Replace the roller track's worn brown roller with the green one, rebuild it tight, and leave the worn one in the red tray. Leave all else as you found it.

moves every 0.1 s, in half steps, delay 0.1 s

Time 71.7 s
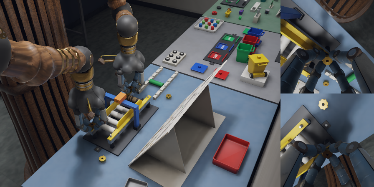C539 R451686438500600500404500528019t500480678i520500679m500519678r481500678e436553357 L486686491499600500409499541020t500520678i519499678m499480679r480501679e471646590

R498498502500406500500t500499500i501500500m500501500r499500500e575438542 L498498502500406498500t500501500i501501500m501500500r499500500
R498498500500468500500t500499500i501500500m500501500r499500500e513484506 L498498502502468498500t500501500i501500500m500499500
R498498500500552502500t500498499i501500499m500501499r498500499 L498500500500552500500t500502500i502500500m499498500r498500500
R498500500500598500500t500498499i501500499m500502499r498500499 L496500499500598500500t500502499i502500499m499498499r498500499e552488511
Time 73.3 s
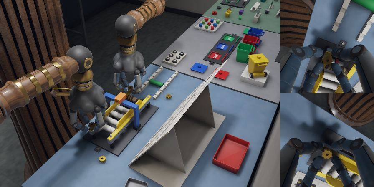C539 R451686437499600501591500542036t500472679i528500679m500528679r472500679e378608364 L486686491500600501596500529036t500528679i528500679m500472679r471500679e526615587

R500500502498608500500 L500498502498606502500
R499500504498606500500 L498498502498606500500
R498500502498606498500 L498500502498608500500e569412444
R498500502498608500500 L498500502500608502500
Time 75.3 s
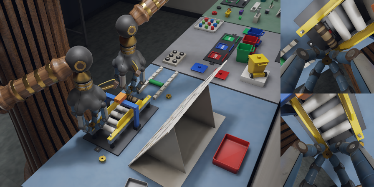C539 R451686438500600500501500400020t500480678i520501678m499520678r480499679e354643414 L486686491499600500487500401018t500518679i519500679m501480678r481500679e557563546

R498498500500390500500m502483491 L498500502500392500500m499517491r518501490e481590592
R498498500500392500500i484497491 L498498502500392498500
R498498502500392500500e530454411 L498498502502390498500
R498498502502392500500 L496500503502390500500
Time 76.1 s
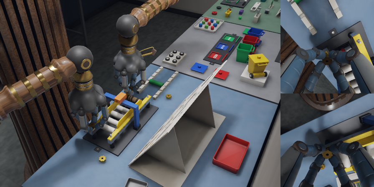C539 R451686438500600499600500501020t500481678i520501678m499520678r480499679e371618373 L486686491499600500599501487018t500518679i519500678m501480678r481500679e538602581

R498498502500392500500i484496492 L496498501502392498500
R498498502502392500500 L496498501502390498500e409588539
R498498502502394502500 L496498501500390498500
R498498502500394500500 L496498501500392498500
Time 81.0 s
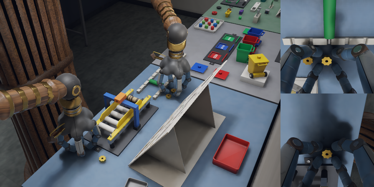C539 R441703425500600500478500598039t500471678i529500678m500529678r471500678e382589352 L534703506500600500479500598042t500531678i531500678m500469678r470500678e511619607

R498500500t500508497i487500495m500488495r512500495 L500500500t500494498i491500497m500510497r509500497
R498490500t500512495i482500492m500483492r517500492 L500490500t500488496i484500494m500517494r516500494
R498472500t500508496i488500494m500488494r512500494 L498474498t500488496i483500493m500517493r517500493
R498446500500502498500t500487504i511500504m500511504r489500504e490474489 L490458483i489500495m500510495r511500495
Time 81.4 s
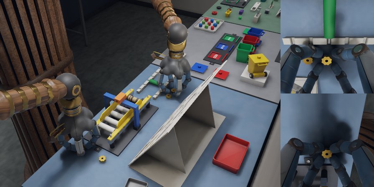C539 R441700425500600500478500598016t500481674i517500673m500516672r482500673e382587351 L534700506500600500479500598020t500521675i519500673m500482673r483500673e511618607

R501424504500504498500t500456509i549500510m500550510r451500510e490468487 L479450463t500507505i509500506m500491506r491500506
R503402504500508500500t500431504i567500507m500567508r428501506e496460484 L469444440t500505505i508500507m500492507r492500507
R507388509500516502500t500446500i562500500m500562501r438500500e502464486 L463438424t500502504
R519386518500534502500t500468496 L460436419t500499501i502500502m500498502r497500502
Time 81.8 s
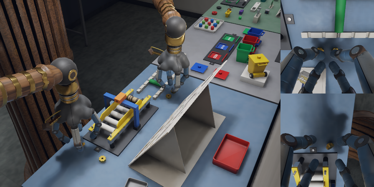C539 R442679426500600500486500599140t500417681i576500682m500577682r420500682e380579349 L529688494500600500478500598028t500525679i524500678m500477678r477500678e516620597

R528398528500552500500r486500497 L463438422t500495498i493500497m500507497r507500497
R538438539500572500500 L470454442t500498500i498500500m500502500r501500500
R547476548500588500500 L481470464t500496498i496500498m500504498r504500498e529490460
R554492553500598500500 L490484483t500493497i492500496m500508496r508500496e525482480
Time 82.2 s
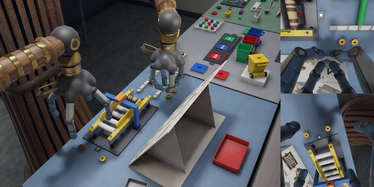C539 R451665433500600500538500593167t500406679i593500679m500593679r407500679e384592354 L522677480500600500478500598022t500521678i521500678m500480678r480500678e522621584

R554498553500602500500 Lt500501500i501500501m500498501r498500501
R554500555500600500500 Lt500503502
R554500555498600500500
R554500553498602500500
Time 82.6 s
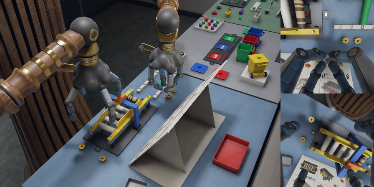C539 R461664443500600501588500548167t500406679i593500679m500593679r407500679e393617372 L522677480500600500479500598022t500521678i520500678m500479678r480500678e523620583

R552500553500600498500
R549500550498594498500e546562582
R545500544498586498500e561522544
R535500535498568498500e553502519
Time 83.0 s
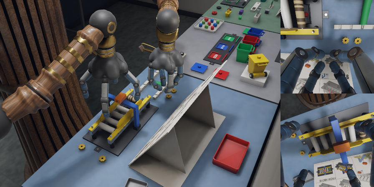C539 R473664454499600500597501474167t500406679i593500679m500593679r407500679e403631390 L522677480500600500479500598024t500522679i521500678m500478678r479500678e523620583

R526500525500546498500e536496509
R512498512502524498500e516496502
R501498504500508498500
hold
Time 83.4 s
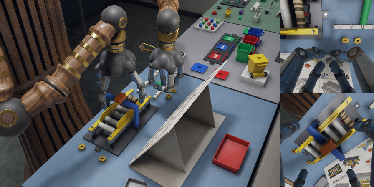C539 R478664459499600500584501446167t500406679i593500679m500593679r407500679e409631392 L522677480500600500479500598024t500522679i521500678m500478678r479500678e523620583

R498500500
hold
hold
hold
R498500498
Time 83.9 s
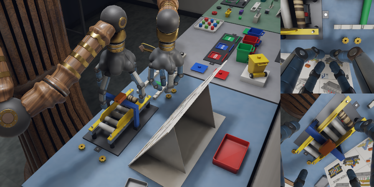C539 R478664459500600500584500446167t500406679i593500679m500593679r407500679e409631391 L522677480500600500479500598024t500522679i521500678m500478678r479500678e523620583

hold
hold
R498512500e501486482
R498526500e505472463
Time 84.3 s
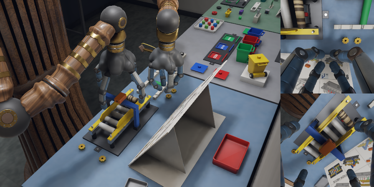C539 R478667459500600499584500446167t500406679i593500679m500593679r407500679e409630390 L522677480500600500479500598024t500522679i521500678m500478678r479500678e523620583

R498542500502500498500e509460452
R496550501t500507500i497500500m500498500r503500500e511456452
R496542499t500513500i491500500m500493500r509500500e511464466
R496528501t500514500i488500500m500489500r512500500e507478479
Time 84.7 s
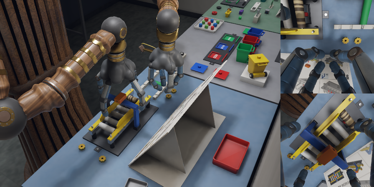C539 R478676459500600500584499446154t500415679i588500679m500589679r412500679e411621381 L522677480500600500479500598024t500522679i521500678m500478678r479500678e523620583

R496514501t500508500i488500500m500489500r513500500e503490490
Rt500493500i495500500m500491500r506500500e500496498
R500500498500500500500t500493500m500499500r501500500
R498500500t500501501i493500501m500493501r506500501
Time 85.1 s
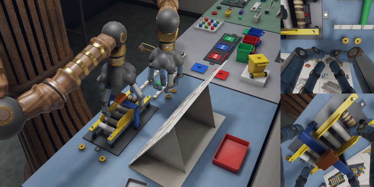C539 R478677458500600500584500446153t500411679i580500679m500583679r420500679e412620379 L522677480500600500479500598024t500522679i521500678m500478678r479500678e523620583

Rt500509501i486500500m500486500r514500500
R496496501t500513501i481500499m500481500r519500499
R498484500e516480486
R498472500t500519499i485500498m500475498r515500498e533460473
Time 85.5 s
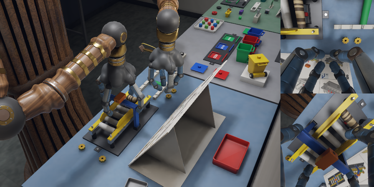C539 R478675459501600500584499446147t500415680i562500678m500581679r438500678e413618378 L522677480500600500479500598024t500522679i521500678m500478678r479500678e523620583

R498466502t500515499i495500499m500480498r505500499e537454473
R495468497t500512499i502500500m500484499r498500500e519466479 L496500499
R482476476t500508500i508500501m500486500r492500501e484478474 L484500490
R464486448t500507500i509500501m500488500r491500501e448478461 L469498478e519490475
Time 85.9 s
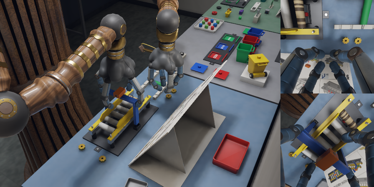C539 R477670457501600500584499446147t500416678i561500678m500582679r439500678e416611373 L521677479500600500478500598024t500522679i521500678m500478678r479500678e523620582

R447496423t500506500i507500501m500489500r492500501e414470448 L444496459500500500500e530484453
R436504402t500505500i506500500m500490500e389460441 L421498444e520498430
R430508393i504500500m500491500r496500500e377452443 L410498436e524494416
R428510393i503500500m500492500r497500500e374446451 L410498434e515498409
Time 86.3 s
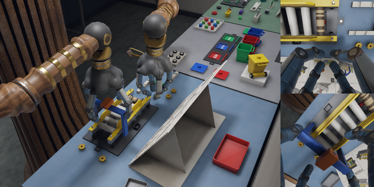C539 R464670436501600500584499446147t500415678i568500678m500582679r432500679e392602360 L506677468500600500478500598024t500522679i521500678m500478678r479500678e528618568

R431510395e373442461 L412498436e499508409
R431508397i502500500r498500500e375438473 L417500441e507494410
R431508397t500505500m500492500e378436483 L438498458e510486430
R433510396m500493500e384436492 L462498475e500496460
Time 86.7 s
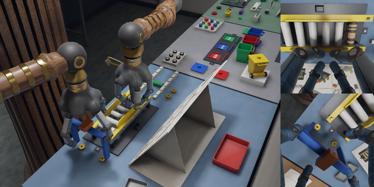C539 R448673412501600500584500446148t500415678i570500678m500582679r430500679e363589354 L489677455500600501478499598024t500522679i521500678m500478678r479500678e530617549

R436510402e397438498 L482498490
R441508413t500505501e405460513
R459510437r499500500e432486520
R475510463
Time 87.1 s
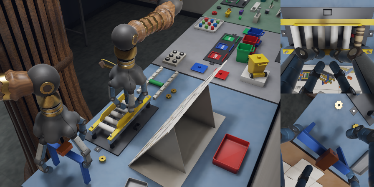C539 R435676392501600501584500446148t500415679i571500678m500583679r429500678e342579356 L486677453500600500478500598024t500522679i521500678m500478678r479500678e529618547

R490506485
Rt500504500 L500500502
R501498504
hold
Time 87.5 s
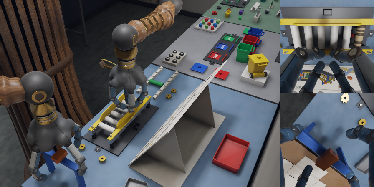C539 R435677391500600500584500446148t500415678i571500678m500583679r429500678e340579357 L486677453500600500478500598024t500522679i521500678m500478678r479500678e529618547

hold
hold
R501498504
L501498504
R501498504
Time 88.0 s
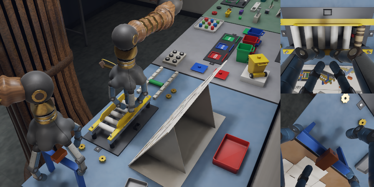C539 R435677391500600500584500446148t500415678i571500678m500582679r429500678e340579357 L486677453500600500478500598024t500522679i521500678m500478678r479500678e529618548

hold
hold
hold
R500508502 L498516502
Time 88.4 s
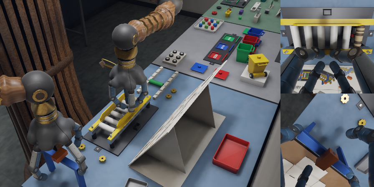C539 R435677391500600500584500446148t500415678i571500678m500582679r429500678e340579357 L486677453500600500478500598024t500522679i521500678m500478678r479500678e529618548

R500518502t500503500m500495500 L499534504t500497500i498500500m500502500r502500500
R501514504t500501500m500498500 L499538504t500495500i496500500m500504500r504500500
Rt500499500m500501500 L500532502t500495500
R500498502t500499500i502500500m500501500r498500500 L500518502t500495500i495500500m500505500r504500500
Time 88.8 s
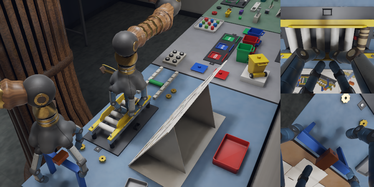C539 R435680391500600500584500446150t500414678i571500678m500584678r429500678e341581357 L486685453500600500478500598016t500517679i518500679m500481679r482500679e527620549

R500494502t500498500i503500500m500502500r497500500 L499506504t500495500i495500500m500505500r504500500
R498474502t500497500i504500500m500503500r496500500 Lt500499500i495500500m500505500r504500500
R498452502t500495500i508500500m500506500r492500500 Li495500500m500505500r505500500
R500444502498500500500t500493500i517500500m500510500r483500500 Lt500497498i497500498m500503498r502500498
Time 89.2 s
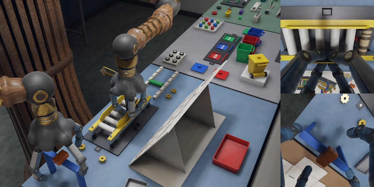C539 R435674391501600500584500446156t500411678i575500678m500587679r424500679e340578357 L486685453500600500478500598011t500515679i514500680m500485680r485500679e527620549

R501446506t500506501i496500500m500496500r504500500 L500496502t500492496i492500495m500508495r508500495
R508462525500492500500t500519500i488500500m500487500r512500500 L500482502t500489494i488499492m501512492r511501492
R517480548500480500500t500520500i488500500m500488500r512500500 L498468502t500491496r511501494
R531494574500468500500i490500500m500488500r510500500e579506475 L498460502t500492496
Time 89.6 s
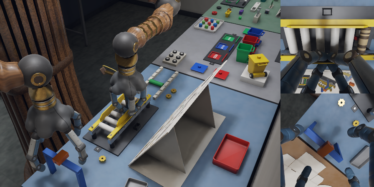C539 R437666396501600500588499452136t500425679i571500679m500580679r428500679e344575354 L486682453500600500478500598006t500512678i512500678m499487678r486499677e528620549

R538500598500458502500i488500500m500488500r511500500e607518473 L507462503r510502495
R541502607500454502500i488500500m500488500r512500500e622530481 L529470504
R544504609500454500500t500505500i488500500m500488500r512500500e630534490 L553482507
R544506611500454500500t500511500i490500500m500488500r511500500 L574504510
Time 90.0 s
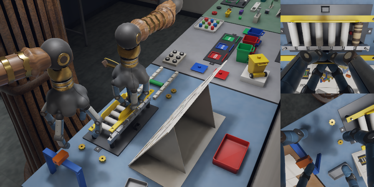C539 R446667418500600500599500484118t500429679i559500679m500567679r440500679e370581350 L492676454500600500478500598006t500512678i512500678m499487678r486499678e531616550

R542508609500454500500t500512500i495500500m500488500r505500500 L580530511e517482532
R539522602502458500500t500512500i496500500m500489500r505500500 L564568509e504496526
R533536588502464500500t500510500m500495500 L537594505t500492495m502511494r511503494e486514518
R520540556500476500500t500505500m500496500r502500500 L512582502t500490495i488499493m502513493r513503493e483520508
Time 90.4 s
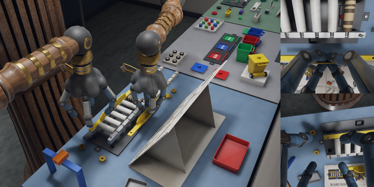C539 R455672440500600500599500517090t500444679i552500679m500554679r448500679e399590354 L506689455499600501478499598006t500512678i512500678m499487678r486499678e531616556

R507536523500490498500t500501500m500499500r501500500 L500552502t500489494i486499492m502515492r514503492
R499520506502498498500t500503500i494500499m500493499r506500499 L496524503i485499491m502515491r515503491
Rt500502500i500501500m500499500r501500500 L496506501
Rt500504499i495500499m500494499r505500499 Lt500491495i488498493m502512493r512504493
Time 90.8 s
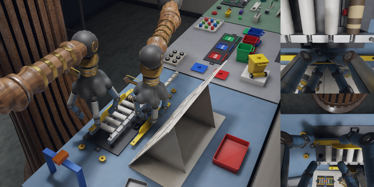C539 R456677443500600500598500521082t500448679i549500678m500550678r451500678e402592356 L507697455500600500479500598005t500512678i512501678m499487678r487499678e530618557

R500500502t500500501i503500500m500502500r497500500 Lt500493496i491498495m502510495r509504495
R500500502t500499500
Ri503500501m500503501 Lm502510494
L498506502502498500500
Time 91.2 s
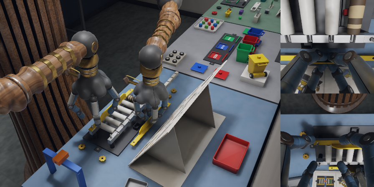C539 R456677443500600500598500521084t500448679i551500678m500551678r449500678e402593356 L507697455500600500478500598006t500512678i512501678m499487678r487499678e530618557

L498518500506496497500
L498520498506496497500t500496498i495499497m501505497r505502497
L498510498t500499500i499500500m500500501r501500500
Lt500501500i501500500m500499500r499500500
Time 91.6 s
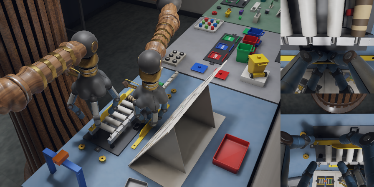C539 R456677443500600500598500521085t500448679i552500679m500552679r448500678e402592356 L507700455501600503476497597008t500513679i513501678m499486679r485499678e529619554

Lt500502500i502500500m500498500r498500500
Lt500502499i502500499m501498499r498500499
Lt500503500i503499500m501497500r497501500
Lt500508500i507499501m501493501r493501501
hold
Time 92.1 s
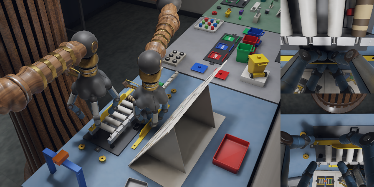C539 R456677443500600500598500521085t500448679i552500679m500552679r448500678e401593356 L507700455501600503476497597016t500518679i517500678m500482678r482499678e529619554

L498498502t500504500r497501501
hold
hold
hold
L498488502
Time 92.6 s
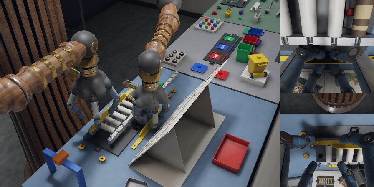C539 R456677443500600500598500521085t500448679i552500679m500552679r448500678e401592356 L507700455501600503476497597024t500522679i521500679m500478679r479500679e529619554

L498470502r499500500
L499448508t500505500i506500500m500495500r494500500
L497428521498500500500t500506500i507500500m500494500r493500500
R506498511t500505500i494500500m500494500r505500500 L490428546496500503500e534458544
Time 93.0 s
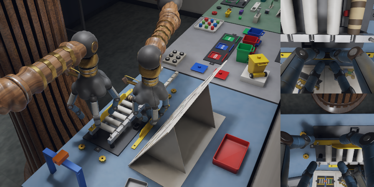C539 R456677443500600500598500521085t500448679i552500679m500552679r448500678e401592356 L506692456501600503476498597029t500524679i524500679m500476679r476500679e531617557

R516498530t500510500i488500500m500488500r510500500 L485444583493502505500e538446582
R532498552t500511501i488500500m500488500r511500501 L483466607491502507500t500501500e515462619
R547500578t500511501i487500500m500487500r511500501 L480486616491502507500e491478635
R553500587t500512500i487500500m500487500r512500500 L481500606491502507500e474488627
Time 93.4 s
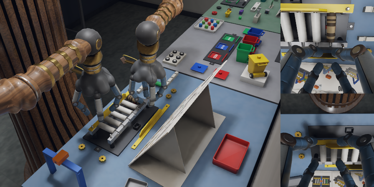C539 R463677454500600500598500521060t500460679i539500679m500540679r459500679e414599363 L503681477498600495477504597036t500528679i528500679m500472679r472500679e534608580

R542498571t500513500i487500500m500487500r513500500 L485506579493502507500e462502600
R526498543t500513499i487500499m500487499r513500499 L489506548e472502560
R508500517t500506499i493500499m500493499r512500499 L493502519500500502500e489498522
Rt500506500i494500500m500494500r506500500
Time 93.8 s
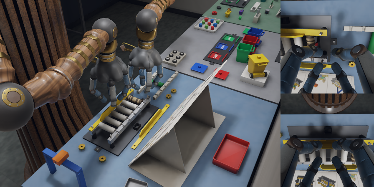C539 R470677465499600500598501521033t500474679i526500679m500526679r472500679e425604371 L501682489495599491478508597036t500528679i528500679m500472679r472500679e528608596

Rt500501500i499500500m500499500r501500500
Rt500505498i493500497m500493497r505500497
Rt500501499i499500499m500499499r501500499
Rt500505498i493500497m500493497r507500497
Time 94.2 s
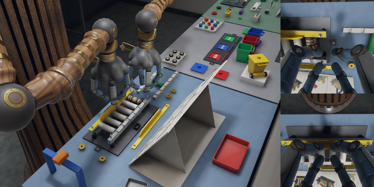C539 R470677464500600500598500521023t500478678i521500678m500521678r478500678e424604371 L501682489494599491478507597036t500528679i528500679m500472679r472500679e528608596

R498498498t500508497i489500495m500489495r512500495
Rt500510495i485500492m500485492r516500492
R498500498t500496502i506500503m500505503r495500503
Rt500493504
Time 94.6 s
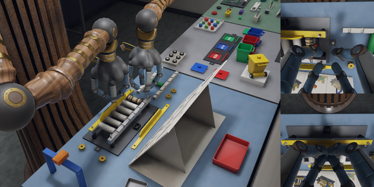C539 R470677464500600500598500521006t500486674i511500673m500512673r489500673e424604371 L501682489494599491478507597036t500528679i528500679m500472679r472500679e528608596

hold
R498500500i504500502r496500502
R498514500
R498530500500498500500t500502500i499500500m500499500r501500500
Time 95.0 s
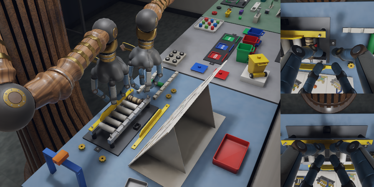C539 R470678464500600500598500521023t500478679i522500679m500521679r478500679e424604371 L501682489494599491478507597036t500528679i528500679m500472679r472500679e528608596

R496536499t500505500i495500500m500496500r505500500
R498534498
R498522500t500505500i495500500m500495500r505500500
Rt500505500i495500500m500495500r505500500
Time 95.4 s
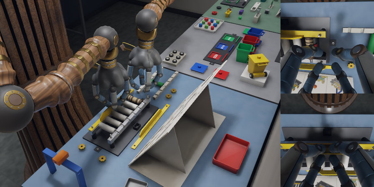C539 R470685464500600500598500522014t500483679i517500679m500517679r483500679e423606372 L501682489494599491478507597036t500528679i528500679m500472679r472500679e528608596

Rt500505500i495500500m500495500r505500500
Rt500500499i495500500m500495500r505500500
Rt500502499i497500499m500497499r503500499
Rt500507496i491500494m500491494r509500494
